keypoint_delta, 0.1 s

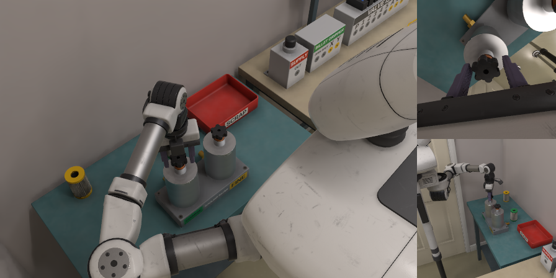R -112 888 651, 1 100 0, 98 -1 19, 54. Base. Camera 1091, -3 78 63, 100 4 0

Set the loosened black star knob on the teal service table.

R500500500539500508461500492
